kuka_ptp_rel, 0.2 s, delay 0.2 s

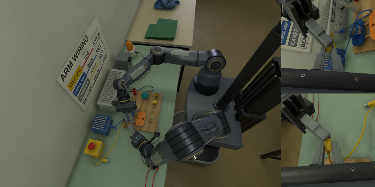R joints -3 89 75 57 130 -69 -33, 484 233 166, -32 67 -67, 93 9 -35, 15. L joints 26 33 -18 120 -87 -69 120, 472 261 163, 73 -64 -24, -34 -4 -94, 13. Torso joints 505. Base. Camera 288 509 982, 19 -49 -85, -97 -22 -8

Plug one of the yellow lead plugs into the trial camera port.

R: GRIP(0.0)
L: GRIP(29.8)
